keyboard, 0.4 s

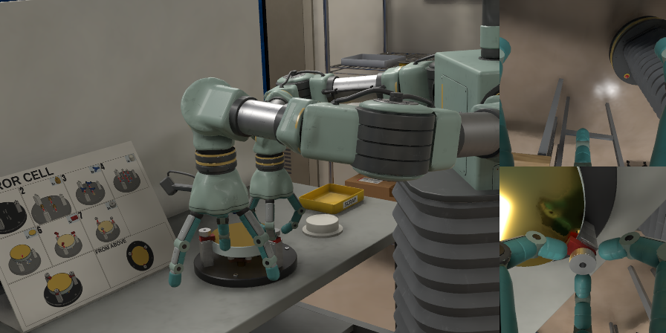R 18 557 1426, 0 100 -1, 79 0 -61, 34, tips 0 -25 133, 22 13 132, -21 12 132. L -65 434 1008, 0 100 0, -2 0 100, 142, tips 0 82 147, 71 -41 147, -71 -41 147. Base. Camera 647, -2 27 96, 100 6 0

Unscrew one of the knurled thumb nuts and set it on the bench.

R> d1 s1 e47 x5 thumb 0 4 0 index -3 -2 0 middle 3 -2 1
